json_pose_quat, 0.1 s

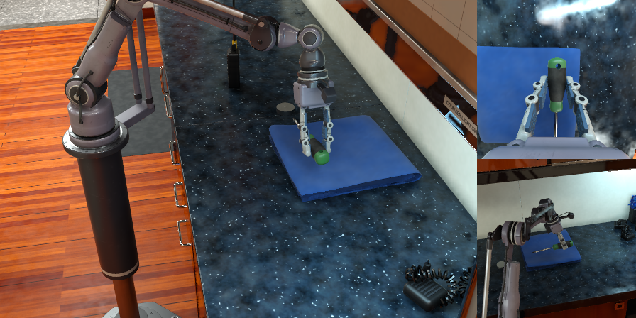R 560 149 90, 23 -21 -95, -66 -75 0, 32. Camera 1029 -810 798, -47 67 -57, 82 57 -2
{"arm": {"position": [0.560, 0.149, 0.090], "rotation": [0.057, 0.924, -0.349, 0.148], "gripper": 0.032}}

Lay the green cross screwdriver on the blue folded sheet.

{"arm": {"position": [0.552, 0.162, 0.070], "rotation": [0.057, 0.918, -0.365, 0.145], "gripper": 0.022}}
